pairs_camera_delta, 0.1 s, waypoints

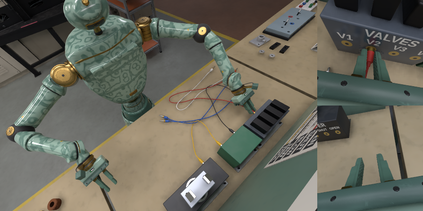R -203 338 600, 65 74 16, -69 66 -30, 28. L 512 27 775, 59 80 11, -77 60 -23, 14. Base. Camera 1596, -17 -54 -82

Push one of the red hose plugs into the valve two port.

R: position x=+0 y=+0 z=+1 | L: position x=+1 y=+1 z=+0 rotation rx=-0.3 ry=-0.3 rz=-0.7 grip=-14 | base forward=+0 left=+0 turn_left=+0.0
